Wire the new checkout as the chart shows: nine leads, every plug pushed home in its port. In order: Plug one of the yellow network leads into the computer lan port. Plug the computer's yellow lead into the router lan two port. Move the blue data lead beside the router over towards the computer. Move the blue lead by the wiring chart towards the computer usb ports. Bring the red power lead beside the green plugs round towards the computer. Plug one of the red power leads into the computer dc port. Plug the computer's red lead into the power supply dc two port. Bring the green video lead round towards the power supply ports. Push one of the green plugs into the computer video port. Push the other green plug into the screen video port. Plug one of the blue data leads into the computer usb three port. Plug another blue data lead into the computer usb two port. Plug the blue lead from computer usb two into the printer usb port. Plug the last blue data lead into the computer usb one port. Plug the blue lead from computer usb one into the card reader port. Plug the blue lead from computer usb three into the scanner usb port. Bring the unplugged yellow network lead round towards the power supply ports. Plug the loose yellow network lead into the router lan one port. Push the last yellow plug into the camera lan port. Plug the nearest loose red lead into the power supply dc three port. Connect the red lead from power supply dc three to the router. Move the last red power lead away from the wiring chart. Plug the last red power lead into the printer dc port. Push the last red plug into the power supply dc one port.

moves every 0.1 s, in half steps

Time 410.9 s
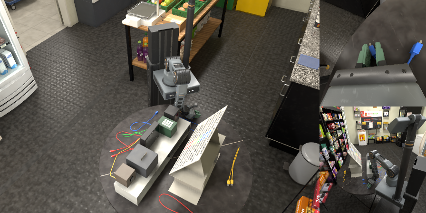C545 R579872603586550514517500401017e538763587

hold
hold
R500500500500500500483
hold
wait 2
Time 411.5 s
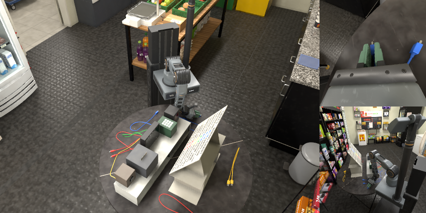C545 R579872603585550514517500401012e537763587

hold
hold
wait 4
R500488500
R500474502
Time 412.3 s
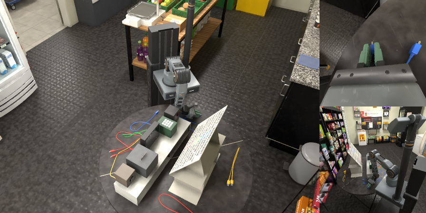C545 R579870603585550514516500401012e537762587

R500458502
R500448500501498504500
R499444496502494512500
R495442491501492520500
